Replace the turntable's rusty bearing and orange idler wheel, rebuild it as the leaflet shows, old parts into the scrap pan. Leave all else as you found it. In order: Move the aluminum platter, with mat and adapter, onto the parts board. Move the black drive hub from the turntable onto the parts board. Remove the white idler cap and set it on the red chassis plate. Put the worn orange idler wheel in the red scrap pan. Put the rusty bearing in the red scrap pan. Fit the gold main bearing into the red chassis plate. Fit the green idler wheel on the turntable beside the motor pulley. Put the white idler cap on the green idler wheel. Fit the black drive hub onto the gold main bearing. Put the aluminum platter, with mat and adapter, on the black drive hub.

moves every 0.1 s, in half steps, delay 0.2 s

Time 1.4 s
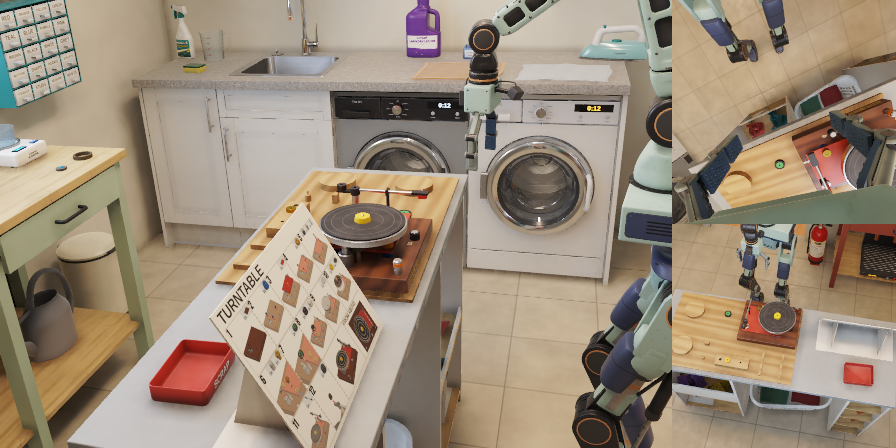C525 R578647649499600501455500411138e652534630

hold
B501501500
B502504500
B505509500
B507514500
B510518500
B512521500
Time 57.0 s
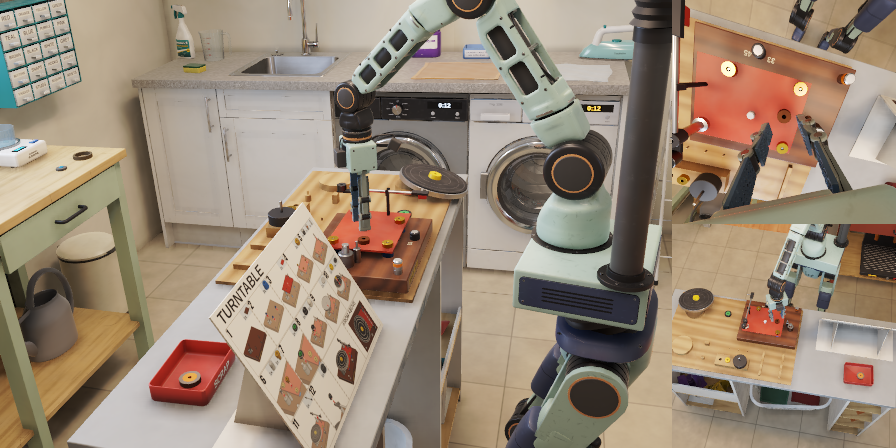C525 R507668625500600500524500403045e562545584

R502528500
R502536500
R502536500
R500528498
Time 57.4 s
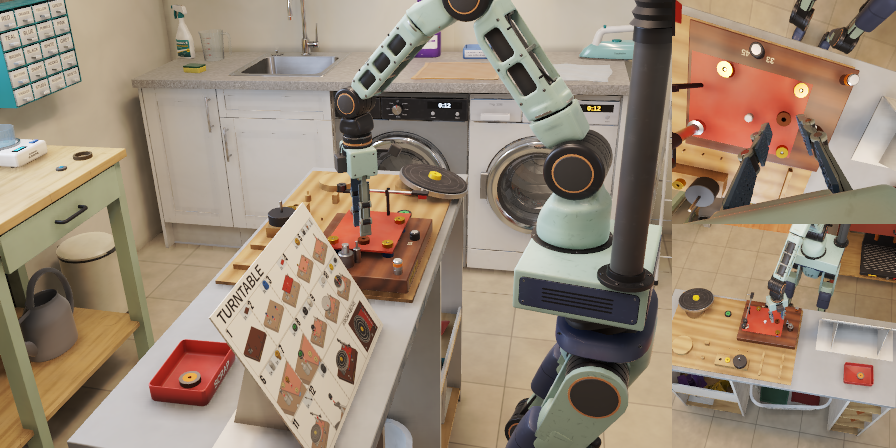C525 R507672625500600500524500403045e561546585

R500520498
R500512500
R502508500
hold
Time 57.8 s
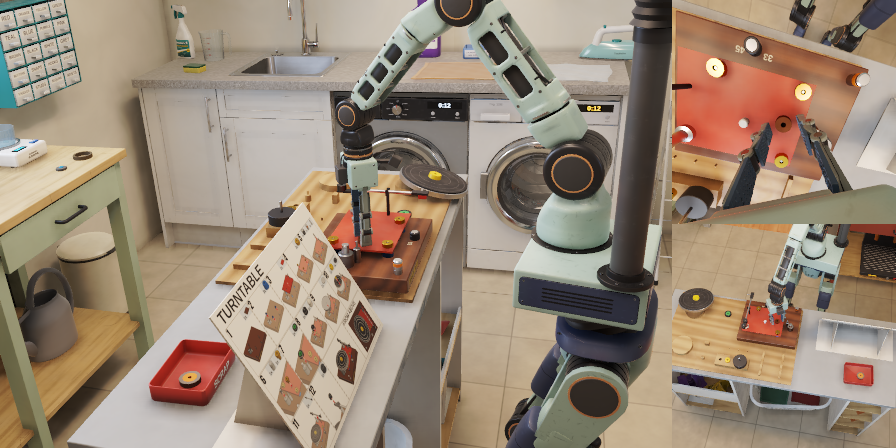C525 R507678625500600500524500403045e558548587

R500500500
R498500500500502500470e495500492
hold
R500500500
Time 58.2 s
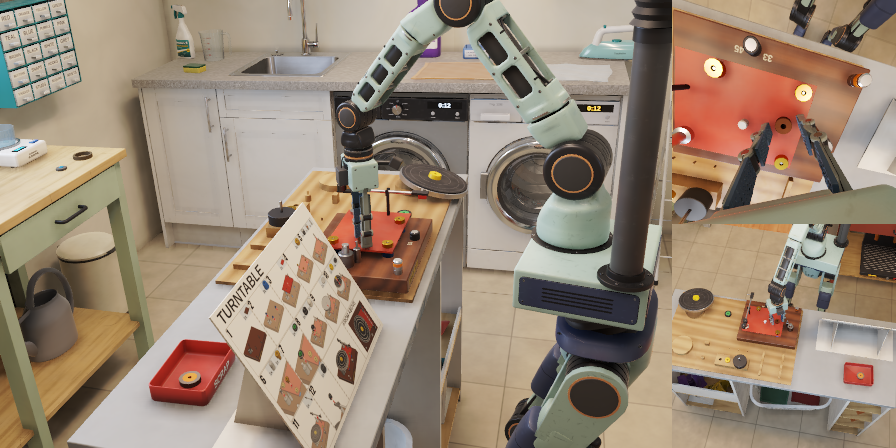C525 R507678625500600500523500403045e558548587

hold
hold
hold
hold
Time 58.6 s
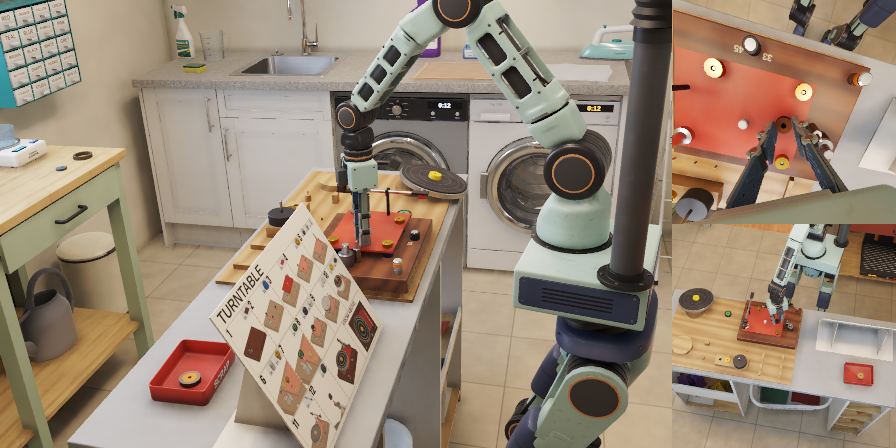C525 R507679625500600500523500403027e557548586

hold
R500476500
R500450500500498500500
R498424496
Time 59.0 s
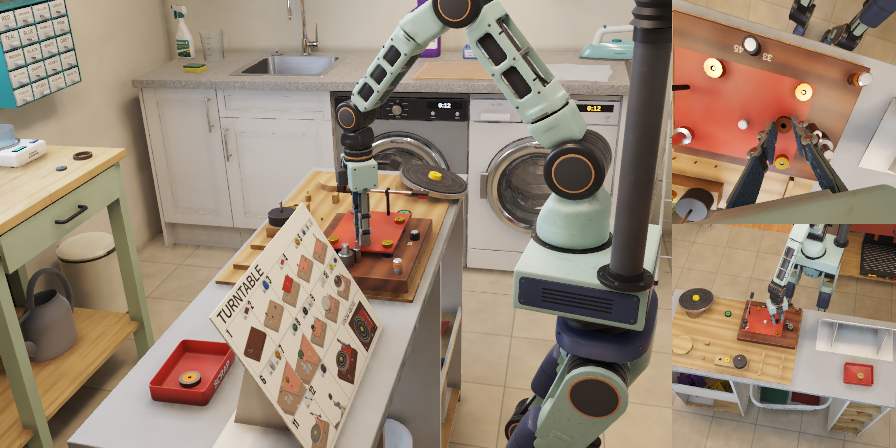C525 R507678625500600500523500403026e557548586

R491410493500496500500
R483406483498494500500
R476406474498494502500
R467410465498492502500
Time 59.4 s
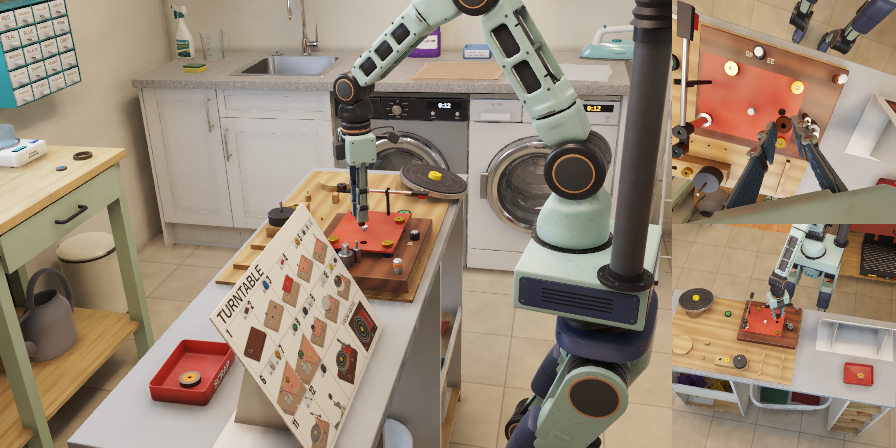C525 R505658623499600500526500403026e566542581

R458416455498492502500
R451428448498492502500
R447436440496490502500
R440444435496490504500
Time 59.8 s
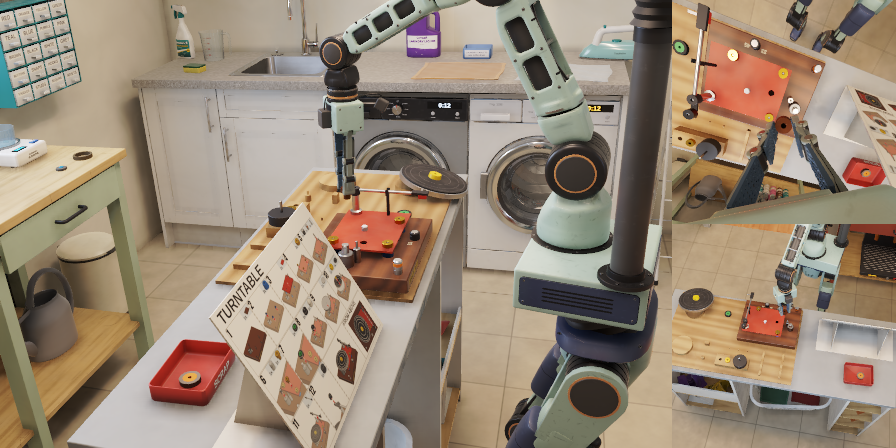C525 R498641615497600499530500405026e570539577

R438454433498490504500
R436464427498490504500
R433470425496490504500
R431478426496490504500
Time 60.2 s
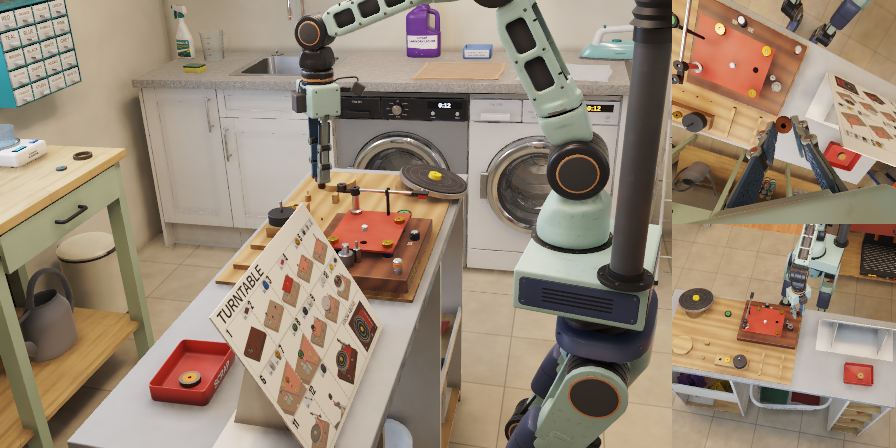C525 R485630601495600497538499407026e569539573

R431486426496490504500
R431496422496488504500
R429502422497488506500
R429510424499490506500
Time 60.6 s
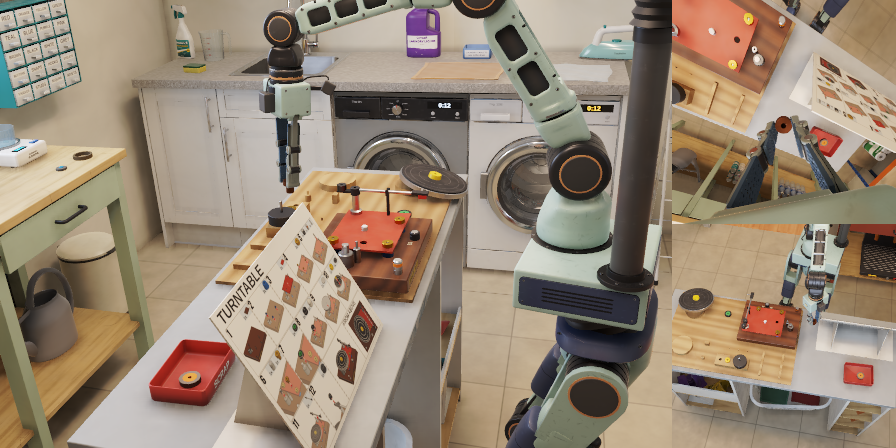C525 R468625582493600494546498411026e558544570

R431516424499490506500
R433526421496488504500
R433534425496490504500
R436542431497490506500
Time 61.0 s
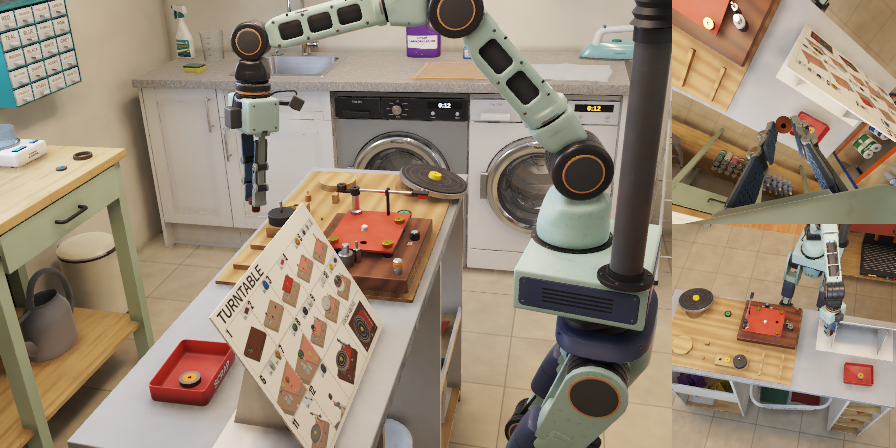C525 R455628567491599493553499415026e550550567

R440550433497490506500
R444560436499490506500
R447568442499490506500
R451578448496492504500
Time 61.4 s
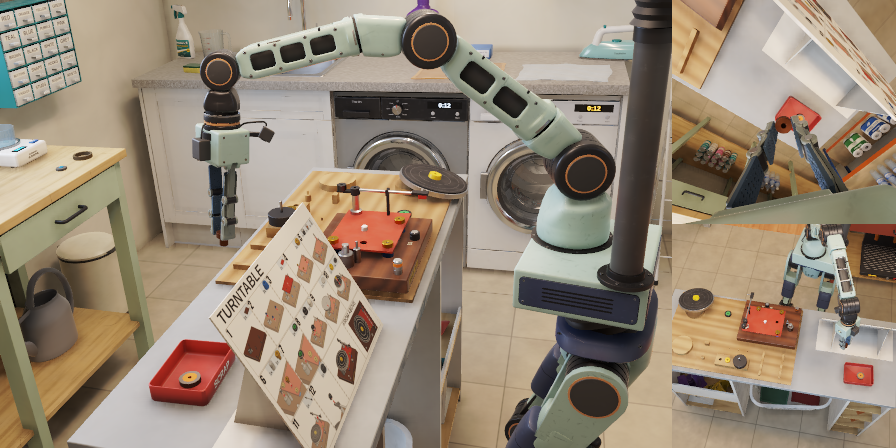C525 R440640550489599490560499420026e535564561

R458584455496492504500
R467590465498492504500
R476592472499494506500
R482598479498494504500
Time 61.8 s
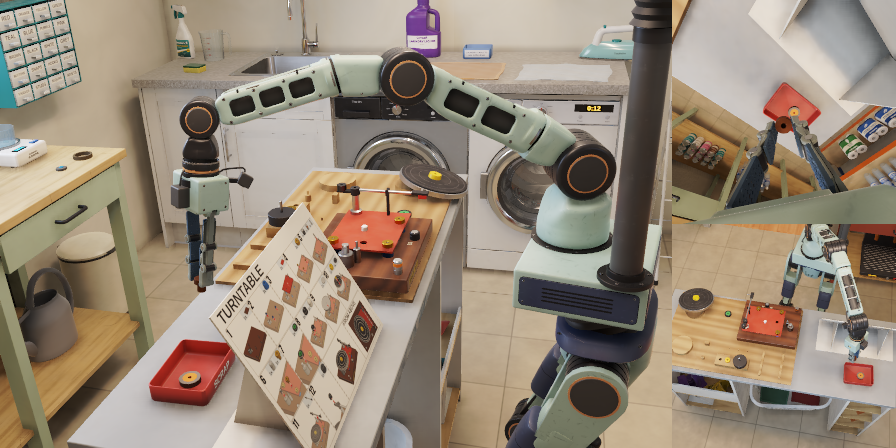C525 R431655540487598487565499424026e527575558

R489596487498494504500
R493574493
R498550498500498502500
R500526500
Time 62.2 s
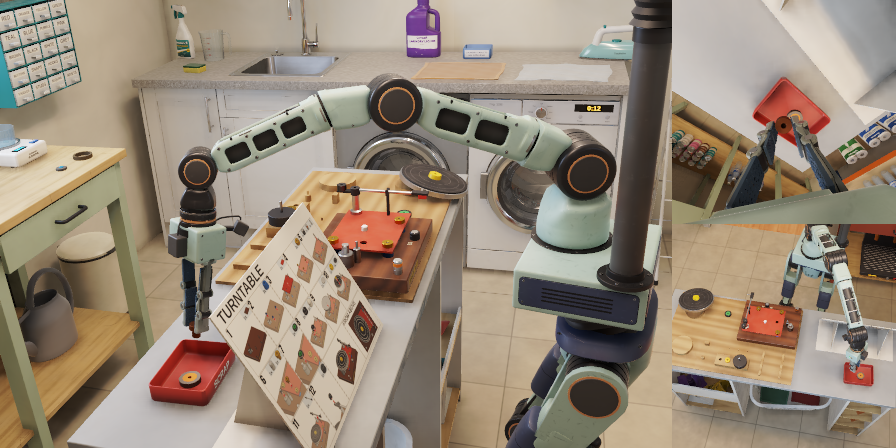C525 R427678536485598486568500427026e522587556

hold
hold
hold
R502514500e499504494
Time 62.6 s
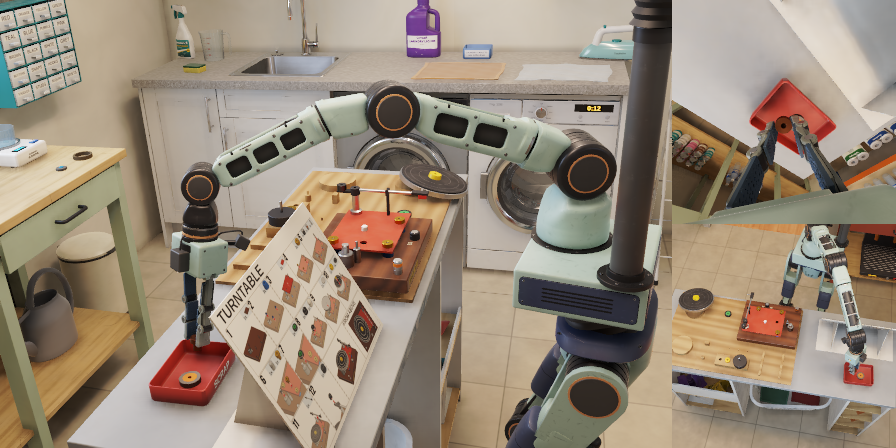C525 R427681536485598486569500427026e521588556

R502528498e497510492
R502538496
R500536498
R500528498
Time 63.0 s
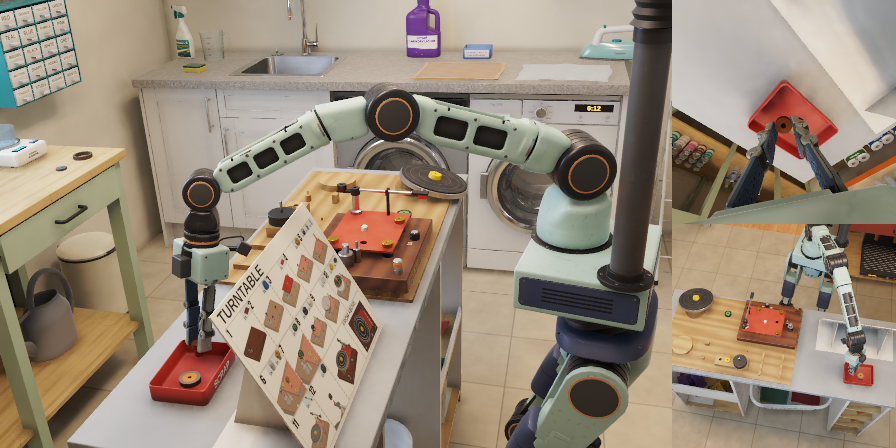C525 R427685535485598486569500427026e521590555

R500520500
R500512500
R500506500
R500504500
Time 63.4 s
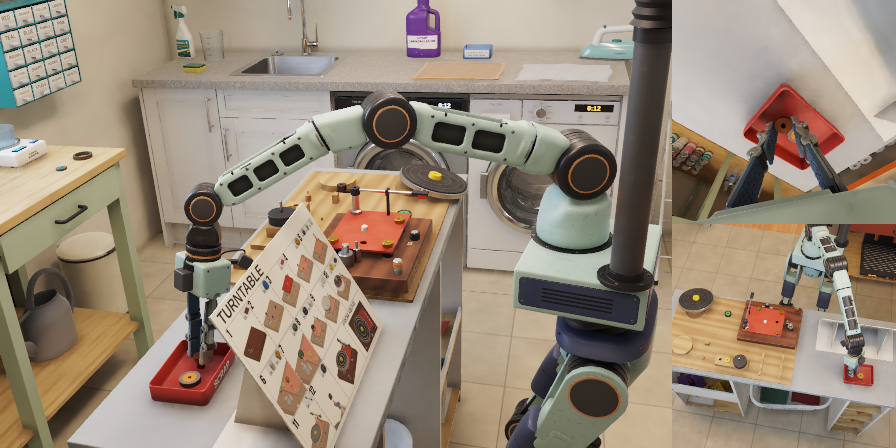C525 R427691535485598486569500427026e519593555

hold
hold
R500500500
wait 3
R500500500500500500515
R500500500500500500509
hold
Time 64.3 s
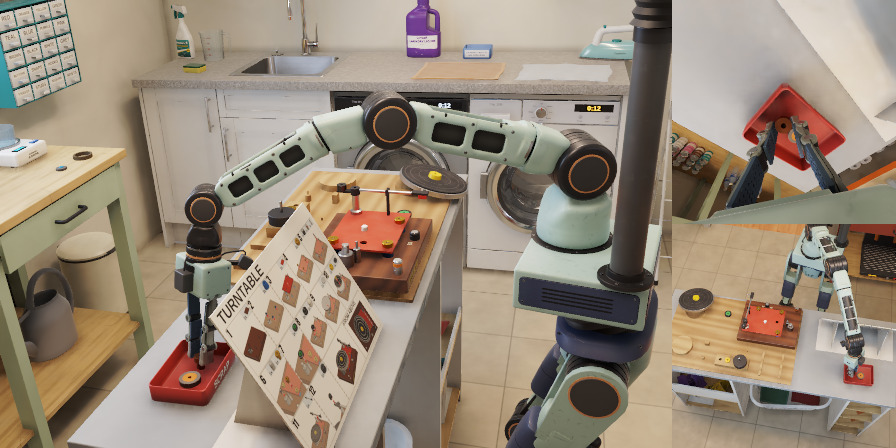C525 R427691535485598486569500427026e519593555

hold
R500494500
R500480500
R503466508500498500504
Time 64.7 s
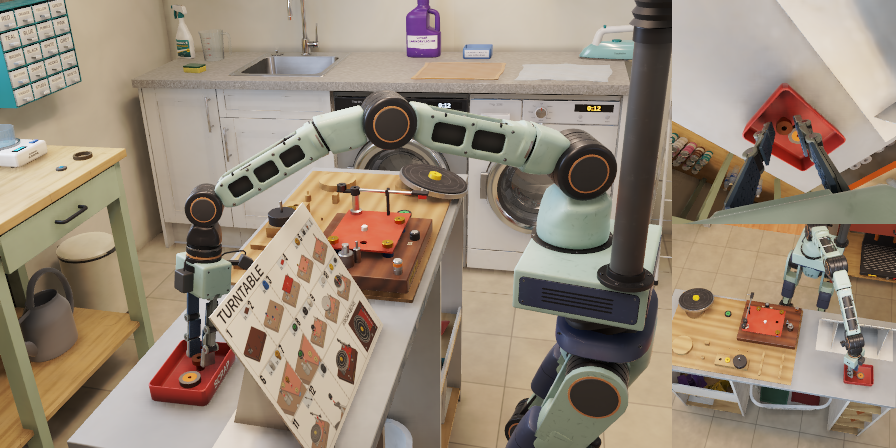C525 R427691535485598486569500427035e520593555

R507462530502496500500
R511464557504494498500
R517466581506490497500
R520466597508488497500
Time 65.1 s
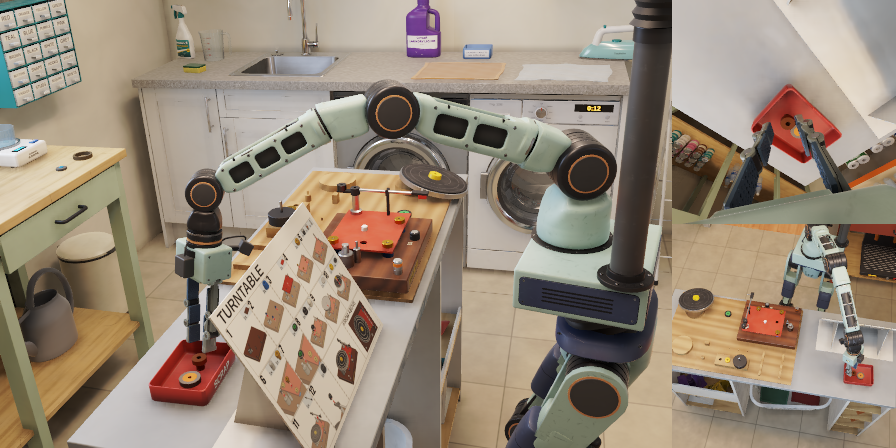C525 R428684540485598487570501429039e521589557

R523470602510486495500
R523474606512484495500
R523476606514484495500
R523476606514484495500
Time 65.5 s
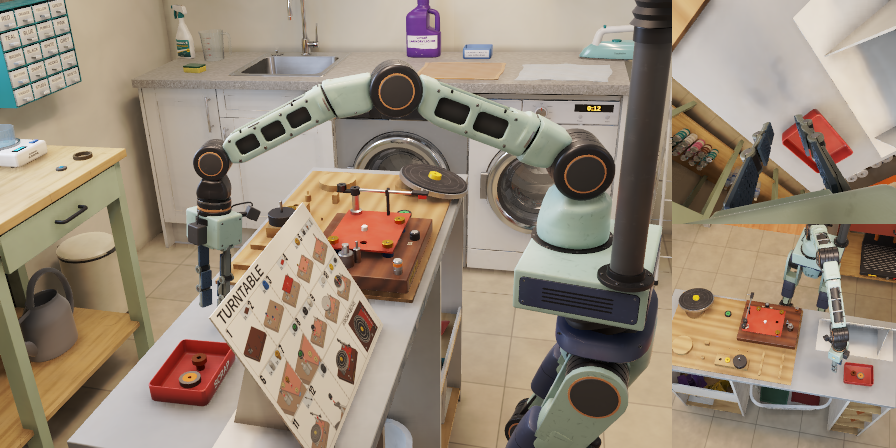C525 R433677561489599492577503436039e524582565

R523480606514482495500
R521482607516480495500
R521482609516480495500
R523484606516480495500
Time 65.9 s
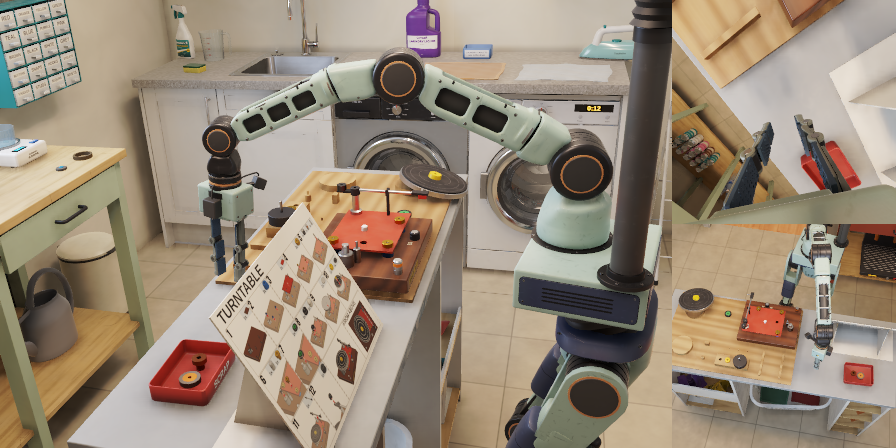C525 R438672584493600501585507447039e526578574

R523484608516480495500
R521484609516478495500
R521486609518478494500
R523488606518480494500
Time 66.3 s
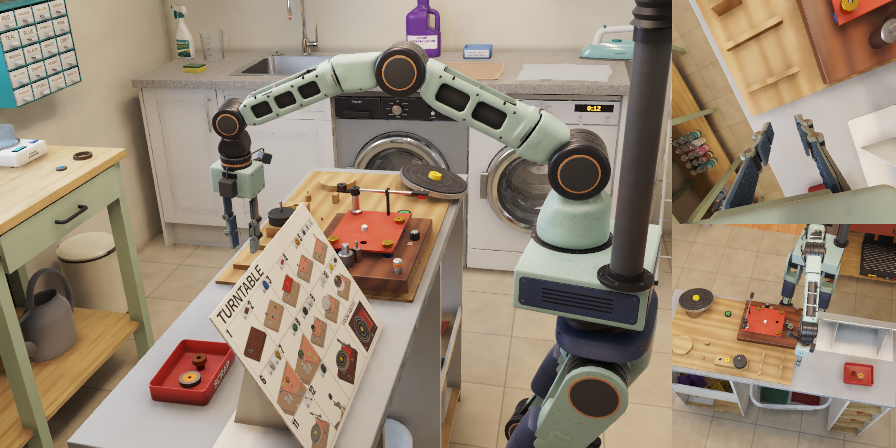C525 R444668611496599513593508464039e529577583

R523488608518480494500
R521490609516480495500
R521492609516480495500
R523494608516480495500
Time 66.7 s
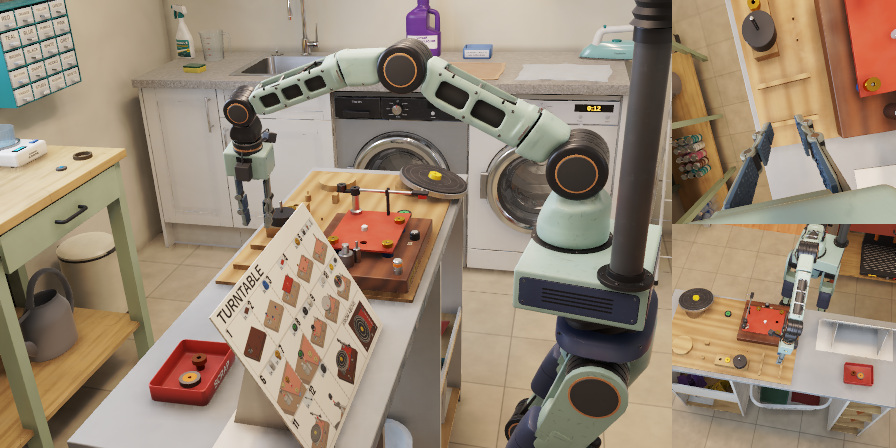C525 R449665635497597524598508480039e531578589

R523496608516480497500
R521498611516480497500
R521500609514482497500
R521506609514484497500
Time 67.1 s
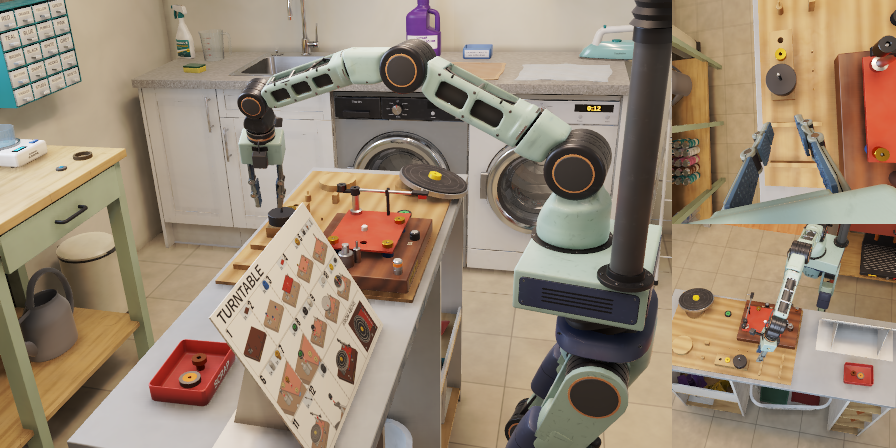C525 R454664659497594535600505496039e533580597

R521510607512484497500
R521518605512486497500
R523532602512488497500
R517542585508490499500
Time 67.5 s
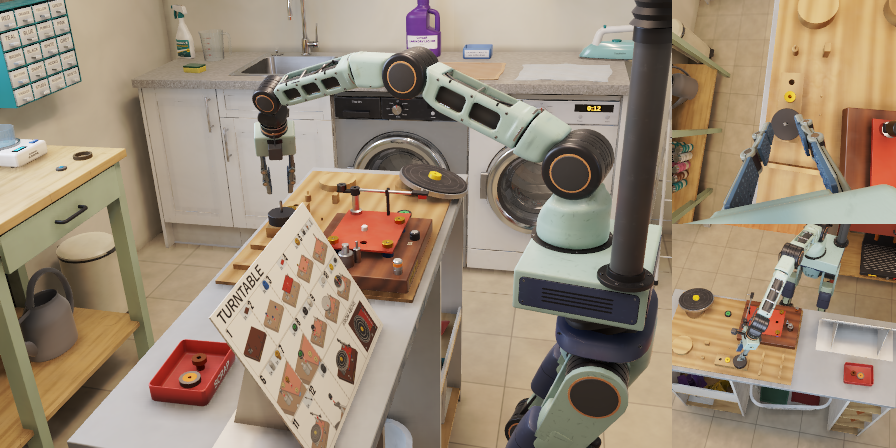C525 R459666683495590542600502508039e535587607

R511544553506492499500
R504536526506494499500
R501518506
hold
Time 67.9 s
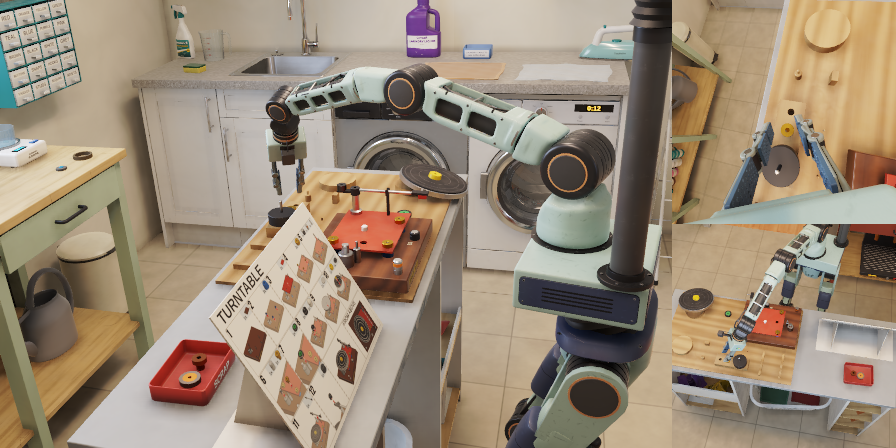C525 R462675696494589546599500515039e536596613

hold
hold
R498514498
R498526498
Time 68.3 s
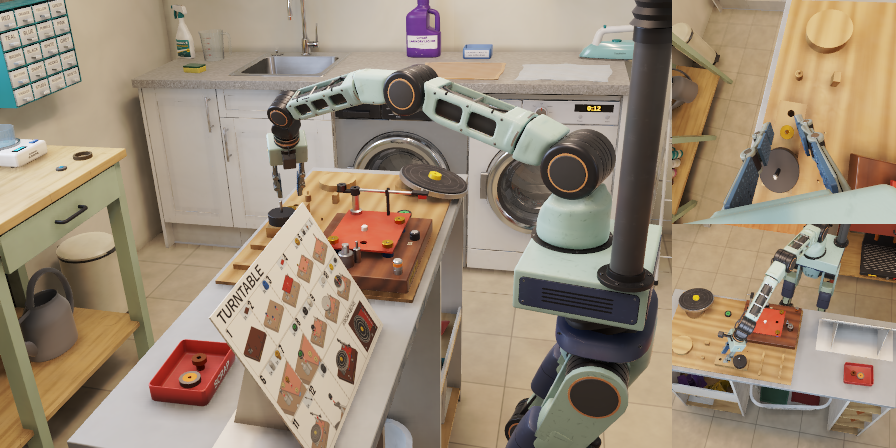C525 R462676696493588547599500515039e536595613

R500534498
R500534498
R500528498
R500520500
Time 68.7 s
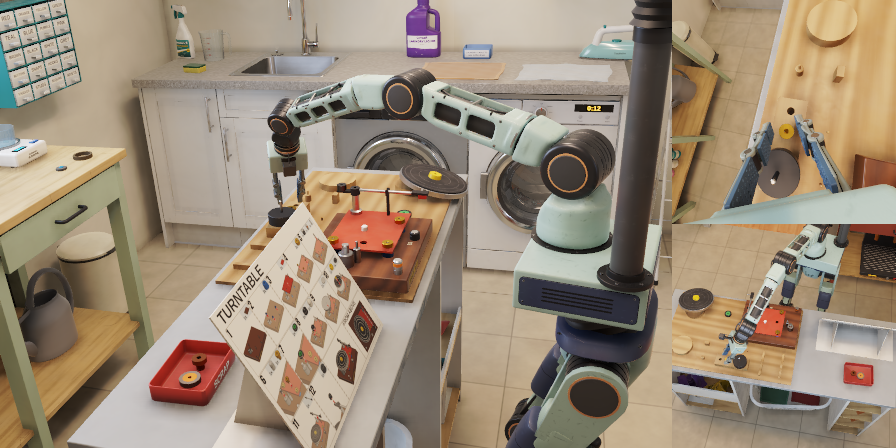C525 R461682695493588547599500515039e535598613

R500512500
R500508500
hold
hold
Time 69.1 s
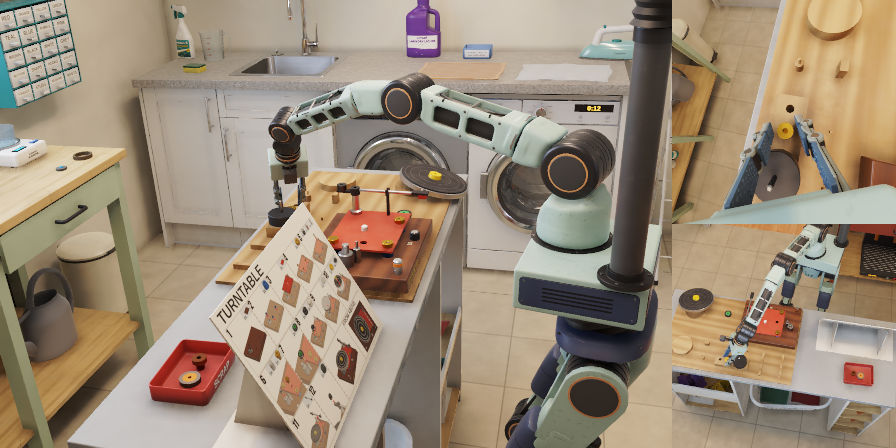C525 R461685695493588547599500515039e534600613

R500500500500500500475
hold
hold
hold
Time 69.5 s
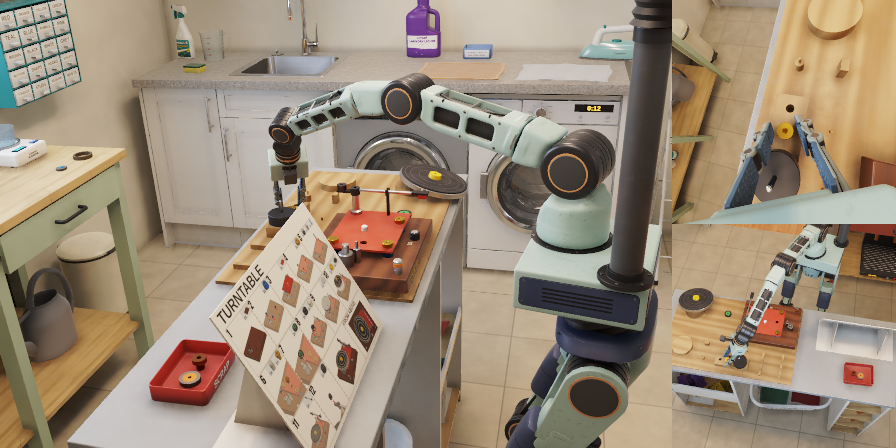C525 R461686695493588547599500515035e534600613

hold
hold
hold
hold
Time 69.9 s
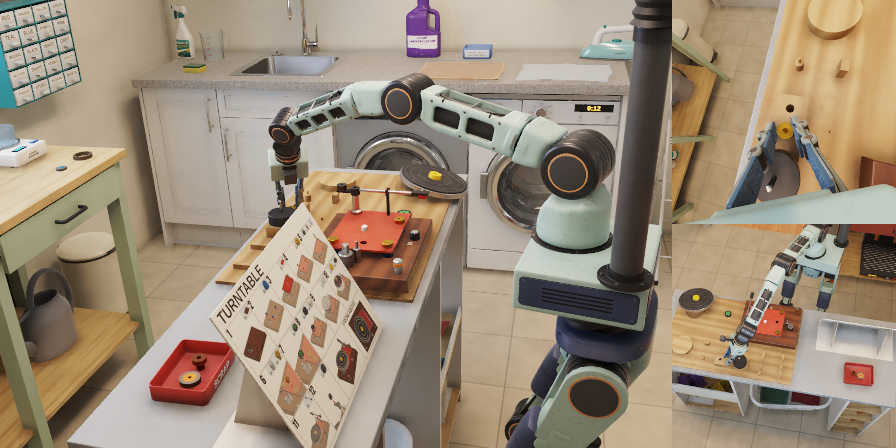C525 R461686695493588547599500515026e534600613

R500490500
R500480500
R500466500
R500458498500502500500
R507446487500510500500
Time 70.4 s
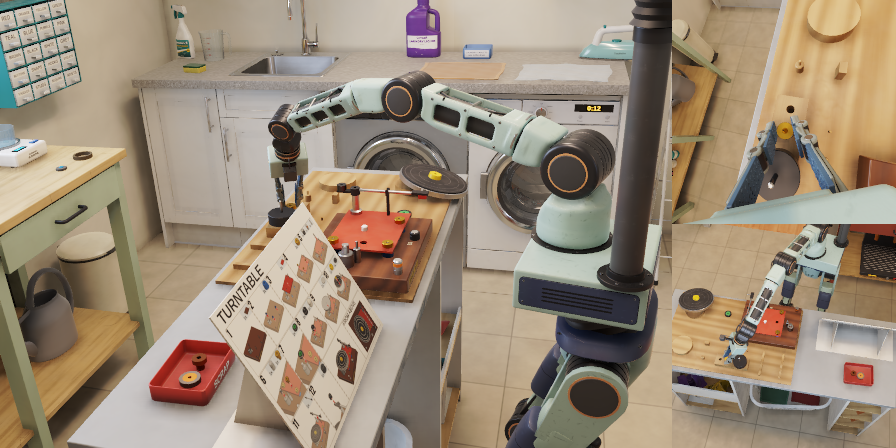C525 R461682695493588547599500515026e535598613

R516442473500520500500
R528448453500528498500
R537460441500534498500
R539474438500536498500
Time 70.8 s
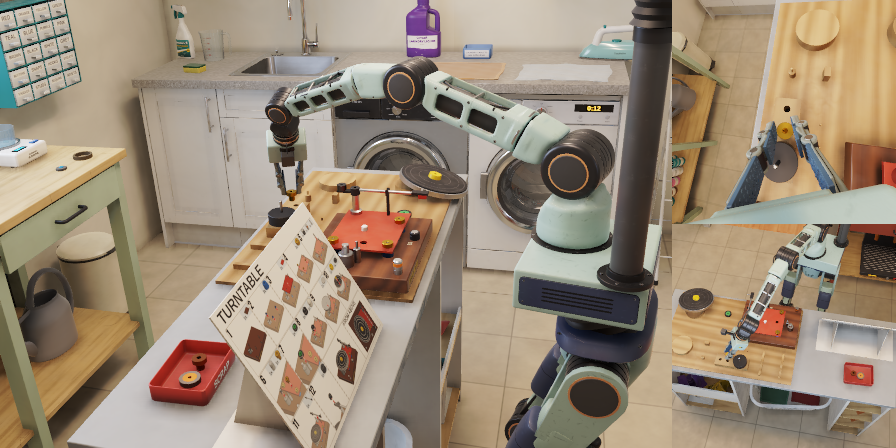C525 R465670689499588547600500502026e535588608

R537482441498536498500e492468456
R535490443498536498500
R533492445500536498500
R534496449500536498500
